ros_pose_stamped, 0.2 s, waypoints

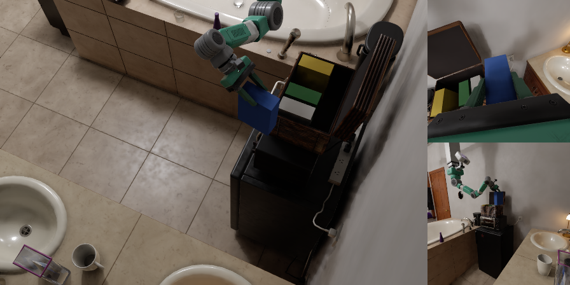R 596 283 587, 1 82 -58, 100 -1 0, 53. Base. Camera 1305 653 1845, -35 -28 -89, -57 82 -3
pose: {position: {x: 0.5958, y: 0.2827, z: 0.5867}, orientation: {x: -0.630, y: -0.625, z: -0.328, w: 0.324}}
gripper: {position: 0.0533}
base: {forward: 0.0000, left: 0.0000, turn_left: 0.000}

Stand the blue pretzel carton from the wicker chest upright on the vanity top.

pose: {position: {x: 0.5959, y: 0.2832, z: 0.5873}, orientation: {x: -0.630, y: -0.625, z: -0.328, w: 0.325}}
gripper: {position: 0.0427}
base: {forward: 0.0597, left: 0.0100, turn_left: -0.045}
